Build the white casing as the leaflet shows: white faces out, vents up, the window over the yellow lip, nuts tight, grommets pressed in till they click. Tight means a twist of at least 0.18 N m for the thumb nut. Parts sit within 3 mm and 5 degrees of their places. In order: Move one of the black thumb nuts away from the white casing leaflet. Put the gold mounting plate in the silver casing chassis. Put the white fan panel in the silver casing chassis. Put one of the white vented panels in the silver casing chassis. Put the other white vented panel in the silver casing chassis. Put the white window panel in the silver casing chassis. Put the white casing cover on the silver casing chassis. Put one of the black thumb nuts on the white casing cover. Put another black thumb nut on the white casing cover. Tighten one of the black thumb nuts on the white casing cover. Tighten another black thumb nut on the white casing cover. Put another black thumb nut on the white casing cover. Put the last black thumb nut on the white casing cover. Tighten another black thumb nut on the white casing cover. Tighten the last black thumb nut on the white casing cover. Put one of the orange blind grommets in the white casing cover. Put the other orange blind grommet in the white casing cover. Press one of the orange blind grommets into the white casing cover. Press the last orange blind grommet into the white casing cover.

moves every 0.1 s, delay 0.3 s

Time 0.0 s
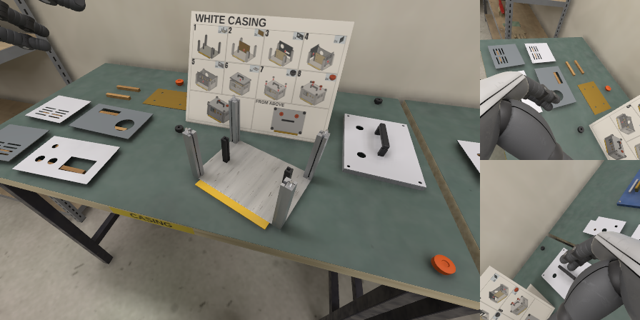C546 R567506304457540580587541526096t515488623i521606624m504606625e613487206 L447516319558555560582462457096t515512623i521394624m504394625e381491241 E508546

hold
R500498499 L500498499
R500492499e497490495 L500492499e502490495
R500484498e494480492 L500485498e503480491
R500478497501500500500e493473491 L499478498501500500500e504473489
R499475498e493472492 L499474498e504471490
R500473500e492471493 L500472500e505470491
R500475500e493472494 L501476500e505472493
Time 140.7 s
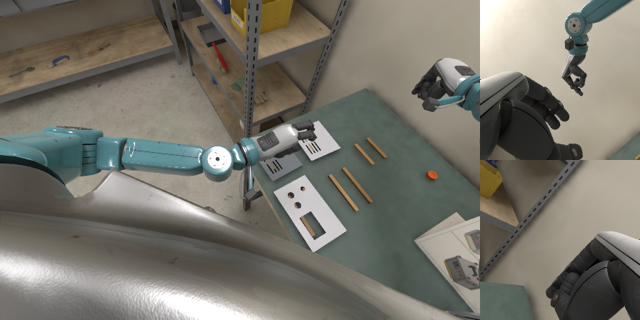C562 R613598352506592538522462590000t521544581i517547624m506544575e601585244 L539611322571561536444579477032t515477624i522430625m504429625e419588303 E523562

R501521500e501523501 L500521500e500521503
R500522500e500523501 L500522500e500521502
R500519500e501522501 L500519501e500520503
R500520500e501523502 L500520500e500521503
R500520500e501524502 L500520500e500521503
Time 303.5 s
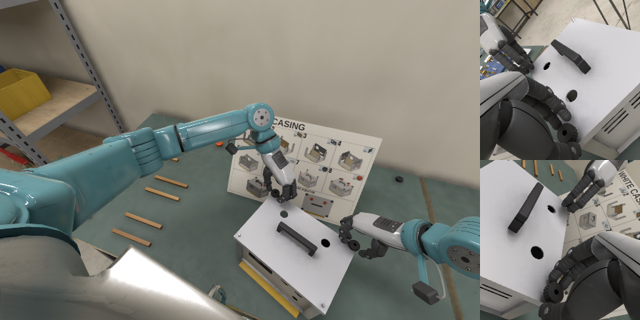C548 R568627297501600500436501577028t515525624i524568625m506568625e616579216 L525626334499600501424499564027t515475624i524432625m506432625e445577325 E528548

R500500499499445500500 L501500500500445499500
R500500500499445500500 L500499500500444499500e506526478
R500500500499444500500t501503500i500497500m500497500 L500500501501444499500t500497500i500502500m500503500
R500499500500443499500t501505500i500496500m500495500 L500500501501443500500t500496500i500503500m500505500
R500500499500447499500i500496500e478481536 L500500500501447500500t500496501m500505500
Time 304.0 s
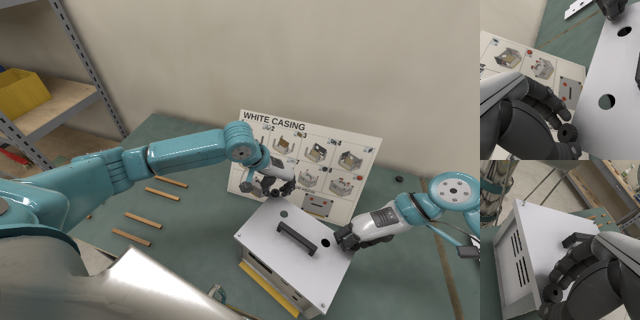C548 R568626297500600501401500488028t515525624i524568625m506568625e611575236 L525626334499600500404499471027t515475624i524432625m506432625e432585317 E528548

R501500500499468499500t499500500i500499500m500499500 L500499500501467500500t500501500i500503501m500504500
R501499500499494499500t500511497i499496499m500497498 L500500500501493501500i500503501
R500500500500523499500t502523492i499490497m500491496 L500501500500524501500t501496499i499499500
R499500499500545499500t504533486i498485494m500485493 L501501499500546501500t501483496i499504498m500506497
R499500499500555500500 L500500499500555500500t502473492i498509497m500511495
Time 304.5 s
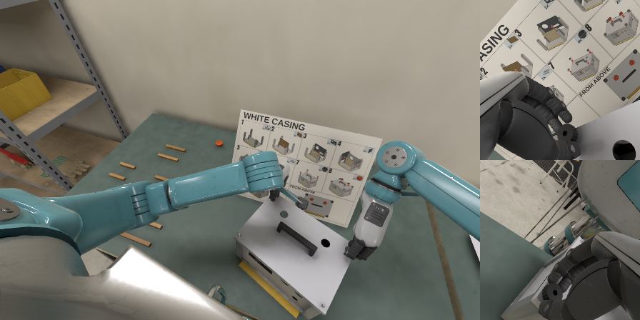C548 R568626297499600500446500416021t516528625i524564625m506564625e599568255 L525626335501600500462500408022t514473625i524435625m506437626e445598307 E528548

R499500499500557500500t504532487i497485495m499486494 L500499499500557500500t503470489i498512496m499513494
R499500500500556501500t504531487i497487495 L500499500499557499500t502472489
R499500500500555501500t504528489i498488496m499488495 L501499500499556499500t501475491i499510497
R499500500500555501500t503524491i498490497m500491497 L501499500499554499500t500478492i499509497m500511495
R500500500500554501500t503520493i499492497m500493497 L501499500499554499500t499481494i499508498m501509496
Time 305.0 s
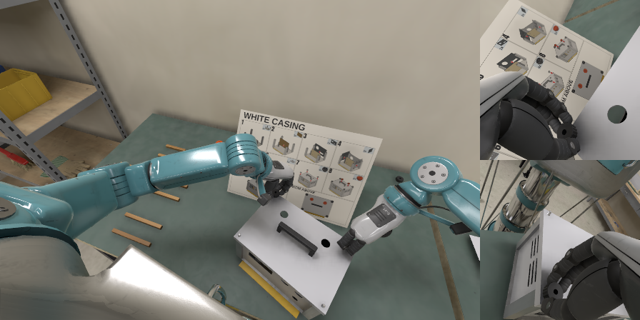C548 R568626297501600500404501473016t515531624i524561624m506562624e609573240 L525626334499600500410499457016t516469624i523437625m506439625e433588314 E528548

R499500500501554501500t503518494i499493498m500494498e505510464 L501499499500555499500t499484495i499506498m501507497
R499500501501554500500t502515495i499493498m500494498e490527469 L501499499500556500500t498486496i499505499m501506498
R499500501500555500500i499494498m500495498e480536476 L501499499500557500500t498487496i499504498m500506498
R500500501500557501500t502512496i499495498 L500499499499557500500t498489497i499503499m500505498
R500500501500557500500t501505499i499498499m500498499 L500500499499558500500t500495499i500502500m500502499
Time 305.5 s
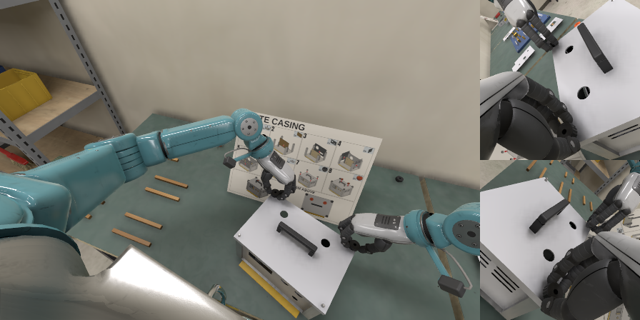C548 R568626297501600500425501566016t515531624i524562625m505562624e617577219 L525626334500600501414499552016t517469624i524437625m506439625e440579323 E528548

R500500501500556500500t501500500i500501500m500501500 L500499499500557501500t501500500i500500501m500500499
R500500501501540500500t500499500i500501500 L500499499500539501500t501501500i500499500m500499500e538483497
Ri500502500m500502500 L500499499500517501500t500501500i500498500m500498500
R500500500499504499500t501499500i500503500m500502500 Lt499501499i500497499m500497500
Rt501498500i500504500m500503500 Lt499503500i500496500m500496500
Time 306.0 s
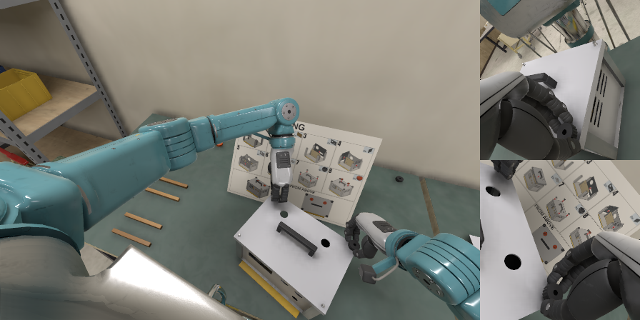C548 R568626298499600500516500599019t515529624i524562625m505563624e603595214 L525626334501600500499500600018t517471625i524437625m506438625e468570325 E528548

Ri500502500 Li500499500
R501501500500498499500 L500500500500499500500t500502500
R500501500500481499500t500499500i500501501 L500500500500482500500t499501500i500499500m500499500
R500501500499459500500m500501501 L500501500500459500500i500499500
R500500499499446500500m501502500 L500501500500446500500m501499500
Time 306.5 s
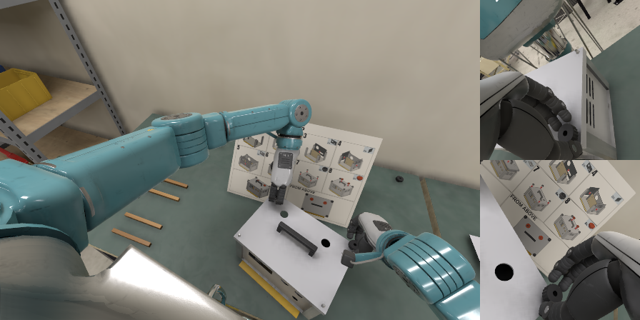C548 R568626298499600500532500595025t515526624i524566625m506566624e600597215 L525626334500600500514500599026t517474625i524433625m506433625e472568325 E528548

R500499499500443501500i500501500m501502500 L500500500500443499500
R500499500500444501500m501501500 L500499500500444499500i500499500e443512497
R500499500500445501500 L500499501499445499500
R500499500500446501500 L500500501499445499500
R500500500500445501500 L500500499500445499500e463513486
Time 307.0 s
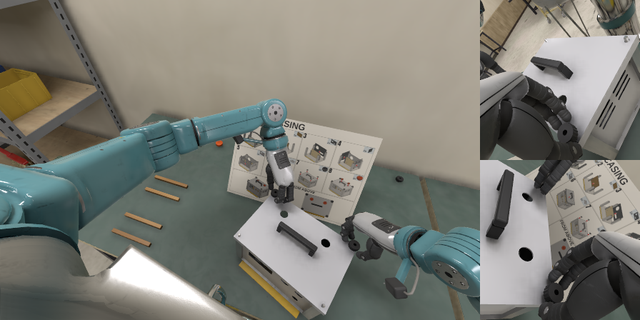C548 R568627297501600499463501593027t515525624i524568626m506568625e612586213 L525626334499600501448499585028t516475625i524432625m506432625e453574326 E528548

R500500500500444501500 L501500499500445499500e476526477
R500499500499444501500 L501500500500444499500e488532474
R499499500499443500500 L500500501500443499500
R499499500499443500500i500499500 L500499501501443499500t499498500
R500500500499443500500t500505500i500495500m500496500 L500499501501443500500t499494500i500504500m500505500
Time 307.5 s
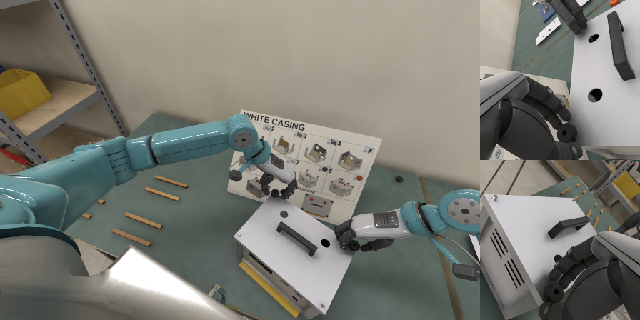C548 R568627297501600501402501519028t515525624i524568625m507568625e613578228 L525626334499600500400499503028t516475625i524432625m507432625e433582320 E528548

R500500499500443499500e476480541 L501500500501443500500
R501499500500457499500i500495500m500495500e484479530 L501500500501457500500t500495500i500504500m500505500
R501499500499479499500t500504499i499498499m500499499 L500500499501479501500t501498499i500499500m499500500
R499500500499509499500t501517495i498493497m499494497e505496498 L500500500501509501500t503490497i499502499m499503498
R499500500500536500500t502527490i498488496m499489495 L501500500501536501500t503482494i499506498m499506497
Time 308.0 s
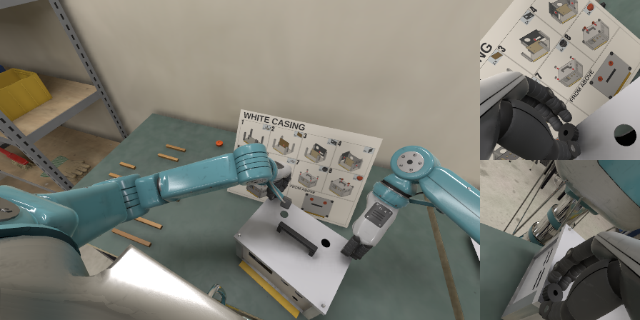C548 R568627297499600501433500426023t515527624i524565626m507565625e601571252 L525626335500600499446499416022t514472625i524434625m507435625e441596308 E528548

R499500500500552500500t503532487i498486495m499487495 L501500500500552501500t504475491i498511497m500510496
R499500500500556500500t503529488 L501500500500557500500t504468486i498513495m500513494
R499500500500556500500t503529487 L501499500499557499500t504468486i498514495
R499500501501555501500t502529488 L501499500499556499500
R499500501501555501500t502525490i498490496m500490495 L501499499500555499500t503470488i498513496
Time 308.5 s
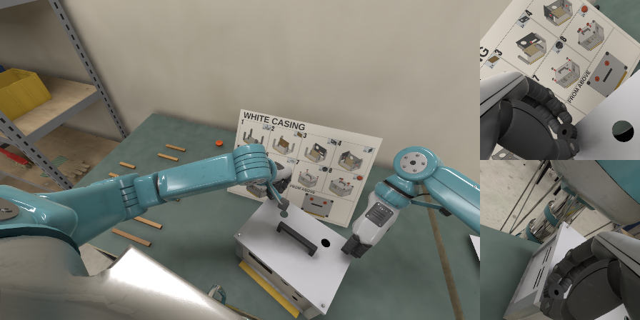C548 R568626297501600500416500446016t516531624i524561624m506562624e606570248 L525626334499600500427499431016t515470624i523437624m506439624e436593311 E528548

R500500501500554501500t501522492i499491497m500492496 L501499499500555499500t503472488i498512496m499511495
R500500501500554501500t501519493i499493497m500493497e509506463 L501499499499555500500t502475491i498510497m499510496
R499500501500554501500t501517494i499494498m499494498e496522466 L501499499499555500500t501478492m500508497
R500500501501555500500t501516495e486532472 L501499499500555500500t501480493i499509497m500507497
R500500501500556500500t501518494i499493498m500493497 L501500499500556500500t501481494i499508498
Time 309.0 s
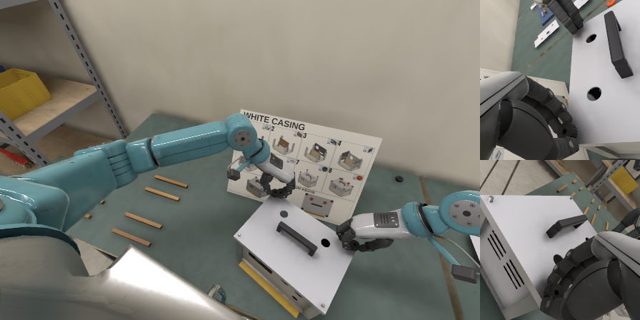C548 R568626297501600500409501542016t516531624i524561624m506562624e617574224 L525626335499600501403499525015t515469624i523437625m506439624e435581321 E528548

R501500502500557500500t501511497i499496499m500495498 L500500499500557501500t500488497i500505499m500504499
R501500502500557500500t500502500i500499500m500499500 L500499499500558501500t500498500i500501500m500501500
R501500501501549500500t501500500i500501500m500501500 L500499499500549501500t500501500i500499500m500499500
R501500500501529499500t501499500i500502500m500502500 L500499499500527501500i499498500m500498500
R501500500t501499499i500503500m500502500 L499500500501509501500t499501499i499498500m500497500
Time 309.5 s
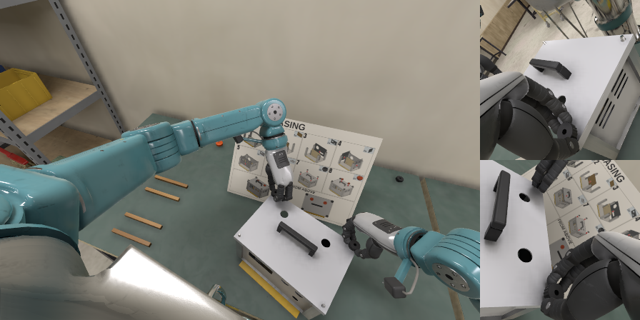C548 R568626297500600499486501599017t515530624i524561624m506563624e611587213 L525626334501600500469500595016t515469624i523437625m505439624e460573326 E528548

Rt500499499i500503500m500503500 Lt500501499i500497500m500497500
Rm500501500 Lt500502499i500498500m500497500
R500501500499491500500t500499500 L500500500500491501500i500501500e493499503
R499501500499470500500 L500500500500470501500t500502500i500501500
R499501499499452500500 L500500500500452500500i501500500m500499500
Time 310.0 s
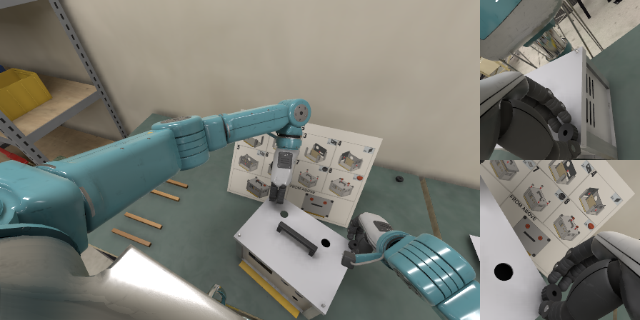C548 R568626298500600501531499595023t516527624i524564625m506565624e602595216 L525626334501600500514500599023t515473624i523434625m506436624e473569324 E528548

R500500499500444500500 L500501500500444500500t500501501i501498501m501498501
R500500500500443501500i500501500m500501500 L500500500500443499500
R501500500500445501500i500502500 L500500500500444499500i500499500e445512494
R501499500500446501500i500502501m500502501e505484524 L500500501500445499500
R500499500500445501500i500502501 L500500500499445499500
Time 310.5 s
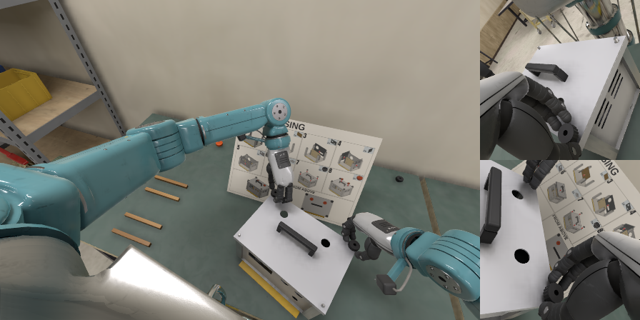C548 R568627297501600500473501596025t515526624i524565625m506566624e612585213 L525626334499600501457499590027t515475624i524433625m506433625e456574326 E528548

R499500500499445501500t500500501 L500500499499445499500i500499500e470521481
R499499500499444501500 L501499500500445499500e483532473
R499499499500443500500 L500500501501444499500
R500499499500442500500 L500500501501443499500
R500500500499442500500t500504500i500496500m500497500 L500499501501442499500t500496500i500503500m500504500
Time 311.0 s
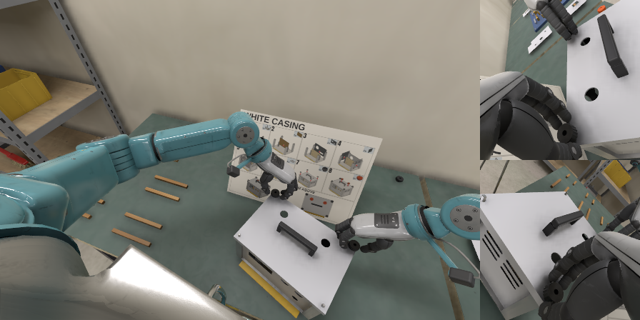C548 R568627297501600500405501530027t515526624i524568626m506568625e614577226 L525626334499600500401499512028t515475624i524432625m507432625e434581321 E528548

R500500500499443499500t500506500i500494500m500495500e473484544 L500500501501442500500t500494500i500505500m500505500
R500499499499448499500e478477537 L500500501501447500500i500505500m500505500
R500499499499468499500t500505498i500498499m500499499 L500500500501468500500t500498500i500500499m500501500
R499500500499493499500t500513496i499496498m500497498e498491507 L501500500501493501500t502489497i499503499m500503498
R499500500500523499500t500515495i499495498m500496498 L500501500500523502500t503480493i499507497m499507496
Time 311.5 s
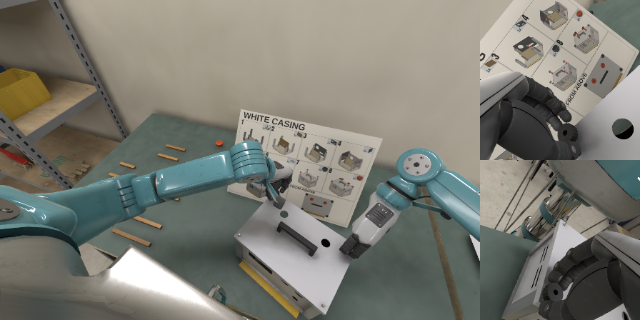C548 R568627297499600501426500433022t516528625i524565626m506565625e603572250 L525626335500600499438500421023t515473625i524434625m507435626e439596308 E528548

R499500500500545500500t501520493i499493497m500494497e525504472 L501500500500546501500t504474490i499510497m499511495
R499500499500555501500t503529488i498487495m499489495 L500499500500556500500t503472489i499510497m499512495
R499500500500557501500t504529488 L500499501500558499500t503470487i498511496m500513494
R499499500500558501500t504531487i497486495m499488495 L501499501500558499500t502471488i498512496
R499499500500558501500i497485495m500488495 L501499501500557499500t502470488i498513496m500514494
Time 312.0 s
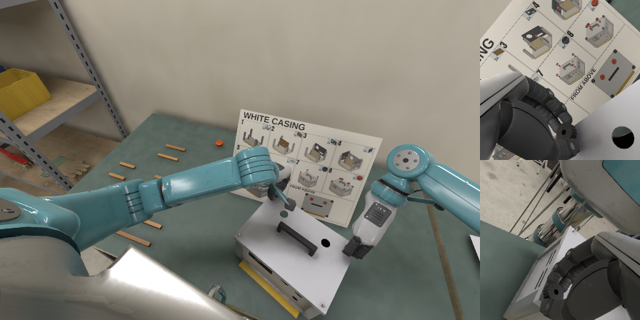C548 R568627297501600500422501437018t515530624i524563625m506563624e605568250 L525627334499600500434499425016t516470624i523438624m506438624e439596308 E528548

R499499500500556501500i497486495 L501499501499556499500t501472488i498512496e516482518
R499499501500554501500t502527489i498487496m500490496e512504461 L501499500499555499500t501475491i498510497m499512496
R498500501500554501500t502524490i498488496m500491496e501518465 L501499500500555499500t500478492i498508497m499510496
R498499501501554501500t502522492i498489497m500493497e487535468 L501499500500556500500t499482494i499507498m499509497
R499499501501555500500t502521493i498491497e477542475 L501499500500557500500t499484495i499506498m500508497
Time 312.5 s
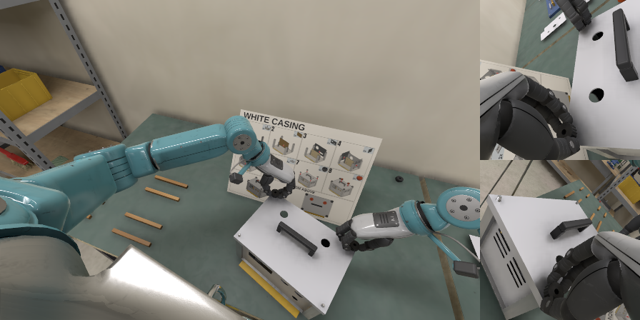C548 R568627297501600500406501535016t516531624i524562625m506562624e617572227 L525627334499600500401499517016t516469624i524439624m507438624e434582320 E528548

R500500501500557500500t501516495i498493498m500495498 L501499500499557500500t499487497i500505499m500506498
R500500502500558500500t501506498i500497499m500498499 L501499499499558500500t500495498i500502499m500502499
R501500502500555500500t501500500i501500500m500500499 L501499499500556500500t501500500i500499500m499500500
R501499501501537500500t500499500i500501500m500501500 L500499499500537500500t501500500m500499500
R501499500500516499500i500502500m500502500 L500499500500516500500t500501500i499498500m500498500
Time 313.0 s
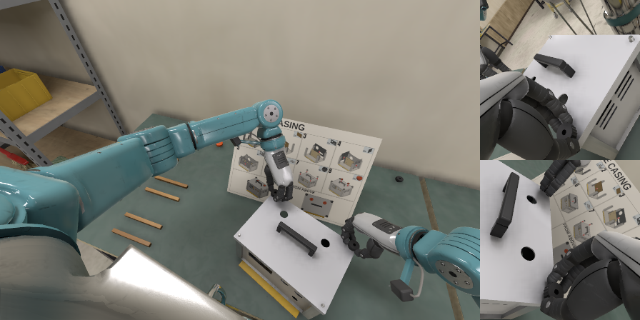C548 R568627297500600500478500597017t515531624i524562625m505562624e611587212 L525627334500600500461500592017t515470624i524438625m507438625e458575325 E528548

Rt501500500i500503500m500503501 Lt499501499i499498500m500497500
Rt501499499i500503500m500503500 Lt499502499i500496500m500496500
R500501500500497500500m500501500 L501500499500497501500i500498500
R499501500499479500500 L501500499500479500500e480504505
R499501500499458499500 L500501500500458500500
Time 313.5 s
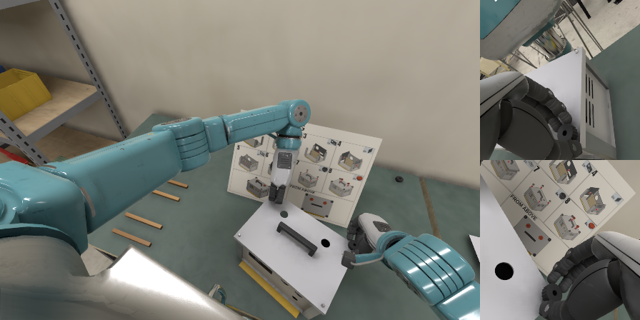C548 R568626298500600501531500595022t515527624i524564625m505564624e601596215 L525627334500600500514500599022t517473624i523436625m506436625e473570324 E528548

R500501500500446500500t500499500m500501500 L499501501500446500500i500499500
R500500499500443501500i500501500m501502501 L500500500500443499500m500499500
R501499499500444501500t499499501i500502500 L500499500500443499500t499500501i501498501
R501499500500445501500m501502501 L500499500499444499500e448511493
R501500500500445501500 L500500501499445499500
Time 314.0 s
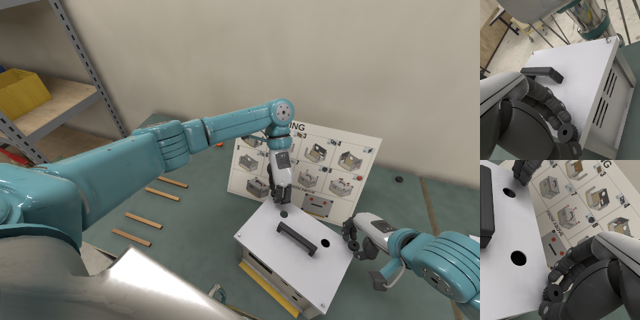C548 R568627298501600500481501598025t516526623i524566625m505565624e610588213 L525627334499600501465499594026t516475624i523434625m506433625e459574325 E528548

R500500500500445501500 L500500500499446499500e464511488
R500499500500445501500 L500499499500446499500e475520481
R500499500499445500500 L500499499500446499500
R500500500499445500500 L500500501501445499500
R500500500499444500500t500501500i500501501 L501500501501444499500t500498500i500501500
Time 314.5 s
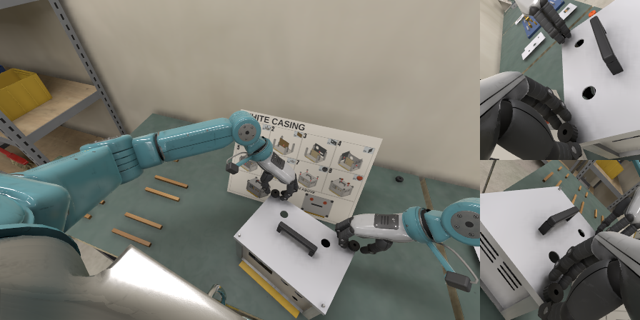C548 R568627297500600500407500537028t515525624i524568625m507568625e615577224 L525627334499600500402499520028t515475625i524432626m506432625e435580321 E528548

R500499499500443499500t500506500i500496501m500496501 L501500501501443500500t500494500i500506500m500505500
R499499499500442499500e475480541 L500500501500443500500
R500499499499457499500t500505500i500494500m500495500e483479531 L500499500501457500500t500499500i500505500m500505500
R501499500499480499500t500505499i499497499m500499499 L500499500501479500500t501495498i499502499m500500499
R500500500499509499500t501513496i499494498m500496498e505495498 L500500500500509501500t502488496i499504498m500503498
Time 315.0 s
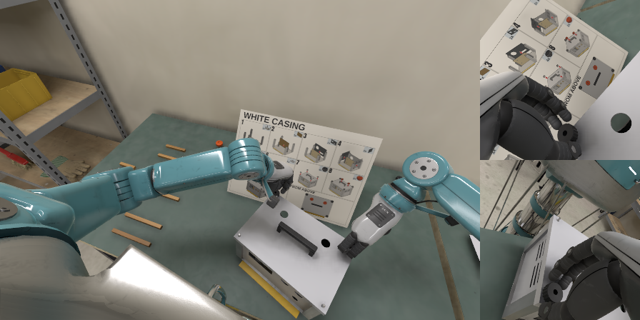C548 R568627297500600501419500441026t515526624i524568626m507567625e604573247 L525627335500600499430499428025t515473625i524433626m506433625e437593311 E528548

R499500500500536500500t501515495m499495497 L500501499500536501500t502481494i499507497m500505497
R499500500500551500500t501516495i499494498m499494497 L500500500500552501500t503475491i498511496m500509496
R499500500500556501500t501518494i498493498m499492497 L500500500500557500500t503469487i498514495m499513495
R499500500500557501500t502521492i498492497m500491496 L500499500500557499500t503468487i498514495
R499500500500556500500t502522492i499491497 L500499500500556499500m499513495
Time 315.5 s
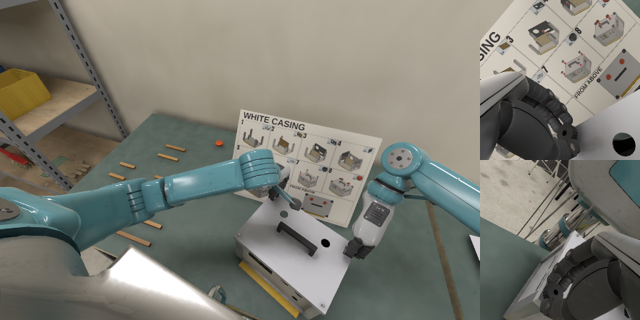C548 R568627297500600500429501430018t516530624i524562625m507564625e603568252 L525627334500600500442500418017t516470624i524439625m506437624e440596309 E528548

R499500501500554500500t502523492i499489497m500489496 L501500500499555500500t502471488m500512495
R500500501501554501500t502524491i499489496 L501500500499555500500t501474490i497511496m500510495
R500500501501554501500i498490496e510506462 L501499500499555499500t500480493i498509497m500508497
R499500501500554501500t502521492i498492497m499491496e497522466 L501500500499555499500t500482494i498508498m500507498
R499500501500554501500t501518494i498494498m499492497e482539470 L501500500500556500500t499484495i499507498m501506498
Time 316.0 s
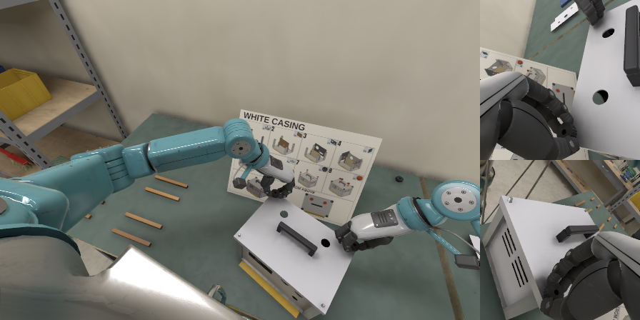C548 R568627297501600499403501523016t516531624i524561625m506563624e616573229 L525627334499600500400499505015t516469624i524439624m505438624e433582320 E528548

R500500501500556501500e474542479 L501500499500557500500t499486496i499506498m501505498
R501500501500557500500t501511497i499496499m500495498 L501500499499558500500t499491498i499504499m500503499
R501500502500558499500t501502500i500499500m500499500 L500500500499558500500t500498500i500501500m499501500
R501499501501550499500t501499500i501500500m500501500 L500499500500550500500t501500500i500499500m499499500
R501500500501529500500t500499500i500501500 L500499499500528501500t500501500i500498500m500499500
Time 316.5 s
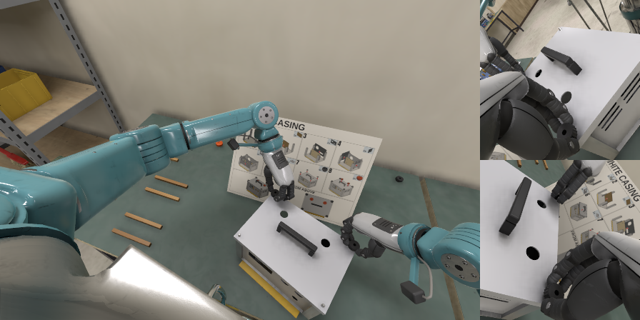C548 R568627297500600499466501594016t515531624i524561625m506563625e612586213 L525627334500600501450499587016t515469624i524439625m506437624e454575326 E528548

Rt501499500i500502500m500502500 Lt500501499i500498500m500498500
Rt501499500i500503500m500503500 L501500500500502500500t499501499i500497500m500497500
Rt501498500i500503500 L501500500t499502499i500497500
R500500500t500498499 Lm500499500
R500500500499491499500 L500500500500491500500
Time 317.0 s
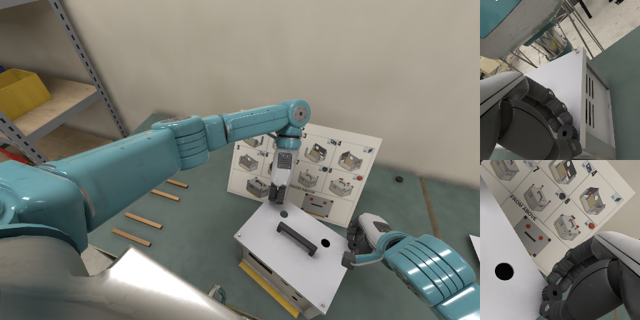C548 R568626298499600501532499595021t515527624i524563625m506564625e600597215 L525626334500600500514500599021t516472625i524437625m505436625e472569324 E528548

R499501500499470499500t500499500i500502500 L500500500500470500500t500501500i500499500e471507506
R500501500499452500500i500502500m501501500 L500500500500452500500i500499500m501499500
R500500499500444501500i500502500 L500500500500444500500i500498500
R500499499500443501500 L500500500500443500500
R501499500500445501500 L500500500499444499500m500499501
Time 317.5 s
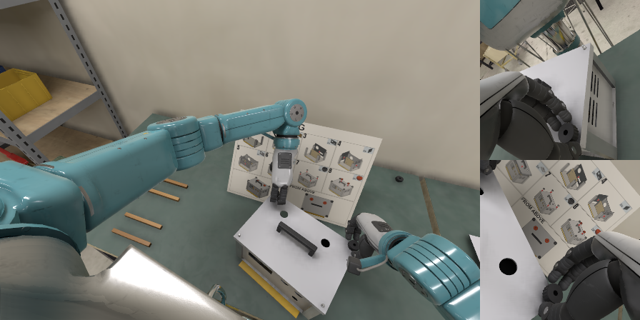C548 R568627298501600500513500599026t515525624i524566625m506567625e604594214 L525627334500600501496499600025t516474624i524434625m505434625e468570325 E528548

R501499501500446501500 L500500500499445498500
R500500500500445501500 L500500500500445499500
R499499500500445501500 L501500499500446499500t499500501e469517483
R500499500499444501500 L501500499500445499500e482528475
R500500500499443500500 L500500501500444499500
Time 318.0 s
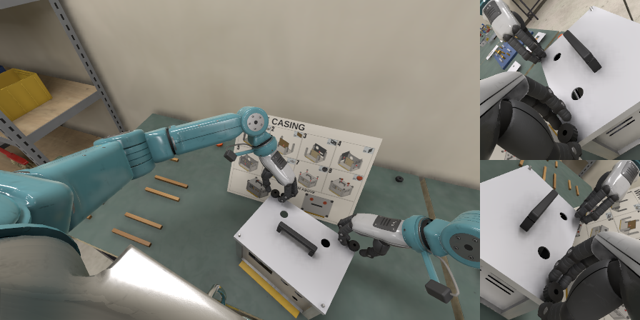C548 R568627297501600500424501564028t515525624i524568625m507568625e615579218 L525627334499600500413499550028t516475624i524432625m506432625e440578324 E528548

R500500500500443500500 L500499501501443499500
R500500499500443500500t500503500i500498500m500497500 L500499501501442500500t500496500i500502501m500504500
R500499499499443499500t500505500i500496500m500495500 L500500501501442500500t500494500i500504501m500506500
R500499500499448499500e478478538 L500500500501448500500t500494500i500505500
R500499500499468499500t499499500i500496500m500496500 L500499500501468500500t501495499i499503499m500502499
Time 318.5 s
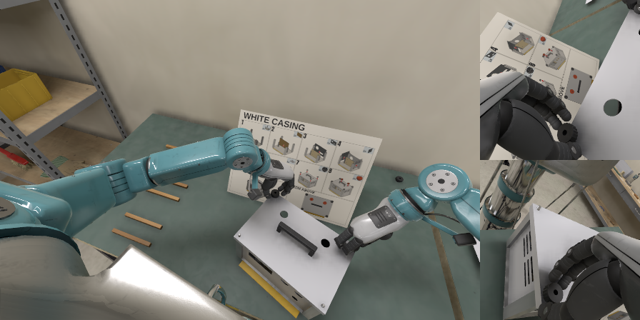C548 R568627297500600501405500469028t515525624i524568625m507568625e608575241 L525627334499600500412499453028t515475625i524432625m506432626e433590313 E528548

R500500500499493499500t499506498i499499499m499499499e499490507 L501500500500493500500t502486496i499505498m500504498
R500501499500523499500t501518495i499494498m499494497 L501501500500523501500t503489497i499503499m500503498
R500500500500545499500t502521494i499494498m499493497e525505472 L501500500501546501500t503486496i500504499m500504498
R500500499500556500500t503523492i499492497m500492496 L501500500501556500500t503483495i499506498m500505498
R500500499500558501500t504526490i498490496m500490495 L501500499500558500500t502482494i499507498m500505498
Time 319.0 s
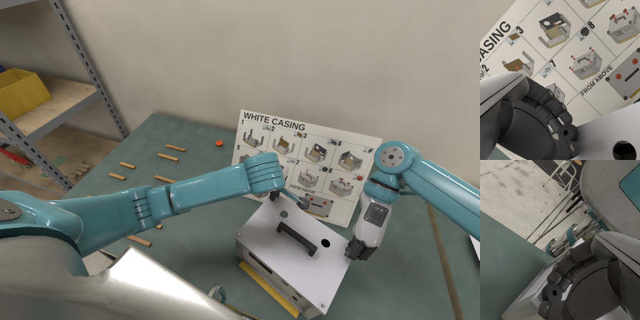C548 R568627297499600500445499416021t515527624i524563625m507562625e600568255 L525626335501600499461500408018t513471625i523437625m506438625e445599305 E528548

R500500499500557501500t504528489i498488496m500489495 L501499499499557500500t502480493i499509497m500507497
R500500499499555501500t505531487i498487496m499488495 L501499499499555500500
R500500499500555501500i498486495m499487494 L501500499499554499500i499510497
R499500499500555501500t504528488i498487495m499489495 L501500499499554499500
R498500499500554501500t504525490i498488496e502516463 L501499499499555500500
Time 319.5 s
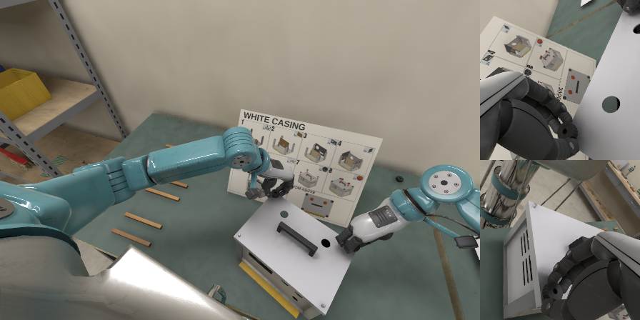C548 R568627298501600500400501493016t515531624i524562624m506561624e613572236 L525627334499600500403499477016t515469624i523437625m506439624e432586316 E528548

R498500499501554501500t504523492i498490497m500491497e489531466 L501499498500555500500
R499500500501555500500t504522492m500492497 L500499498500555500500
R499500500501555500500t504519493i498492497m500493497e479532487 L500499498500555500500t501483495i499508498m500506498
R499500501501556500500t501509498i499496499m500496499 L500500498500556501500t500492498i499504499m500503499
R499500501501557500500t499500500i501500500m499500500 L499500498500556501500t501500500i500499500m500499500
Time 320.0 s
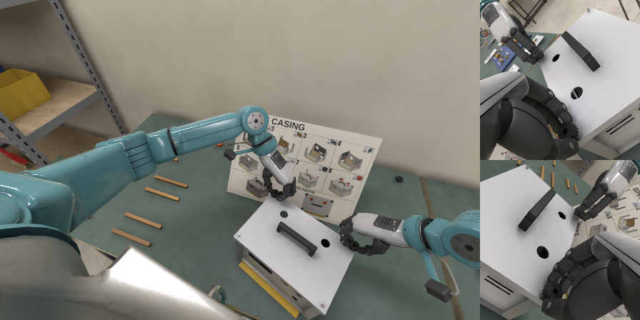C548 R568627297500600499439501579016t514531624i524562624m506561624e616579216 L525627335500600500427500568016t515469624i524437625m506439624e446578324 E528548

R499499501501542500500t500499500i501501500m500501500 L499499499500541501500t500501500
R500499500501520500500t501499500i500502500m500502500 L499499500500519501500t500501500i500498500m500498500
R500500500t501499499i500503500m500502499 Lt499501499i500497500m500497500
Rt501499499i500503500m500503499 Lt500502499i500497500m500496500
Ri500501500m500502500 Li500498500
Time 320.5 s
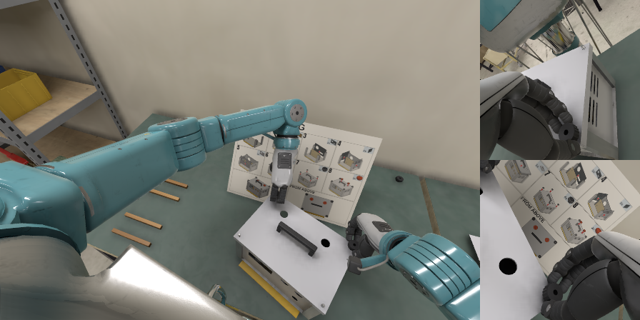C548 R568627298500600500527500596020t513528624i524563624m506563624e603595215 L525626334501600499510501599020t515472625i524436625m506438624e472570324 E528548

Ri500499500m500501500 Lt500501500
Ri500499500 Lm500499500
R500499501 Li500499501m500498501
Li500499500
Li500499500
hold
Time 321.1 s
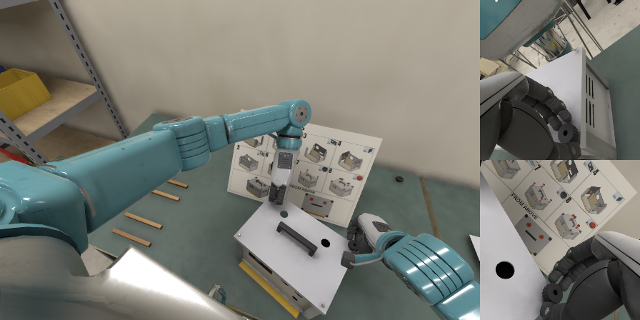C548 R568627298500600500531500595024t514526623i524565624m506566624e602595216 L525626334500600500515500599026t515474624i524433625m507434624e473569324 E528548

hold
R500500500500477500500t500500501 L500501500500477500500e477505505
R500501500499454500500 L500501500500454500500
R500500499500444500500 L499500500500443500500
R500499500500443501500t501500500i500501500m500501501 L500500500500443500500
R500499500500445501500i500502501m500502501 L500500501500444499500
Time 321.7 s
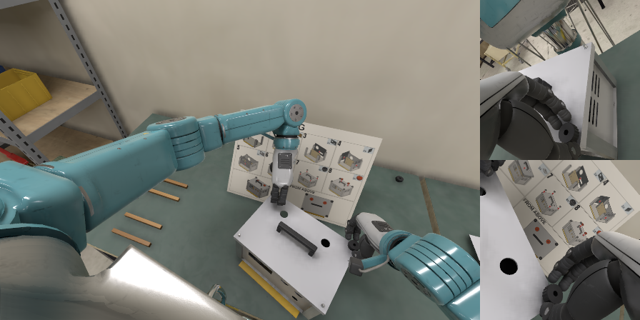C548 R568627298500600500510500600025t514526624i524565624m506566624e604593215 L525627334500600500493500600027t515474624i524432625m507432625e470570325 E528548

R501499500500447501500e511476521 L500500501499446499500
R501499500500447501500i500502501 L499499500499447499500
R500499500500446501500 L500499500500446499500e465513486
R499500500500446501500m501501501 L500500500500446499500e475519482
R500500500500446501500 L500500500500446499500
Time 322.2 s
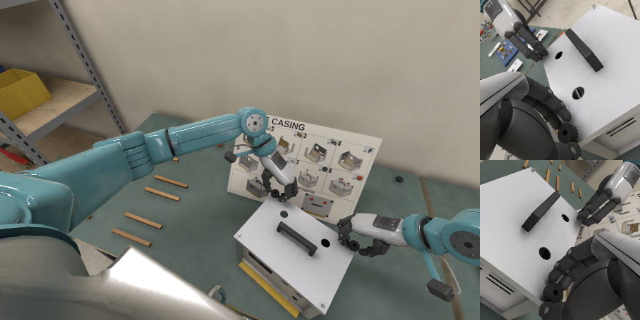C548 R568627297501600500422501562026t515526624i524567625m506567625e616578218 L525627334499600500412499548027t515474624i524432625m507432625e442579324 E528548

R500499500499445500500 L500500500500445499500
R500499500499443500500i500499500m500499500e476485549 L501500500501444499500
R500500500499443499500t500504501i500494500m500495500 L500500501501443500500t500496500i500505500m500505500
R500500499500443499500m500495500 L500500501500443500500
R500499499499457499500t500504500m500495500e480486527 L500499500500456500500t500496500i500505500m500505500
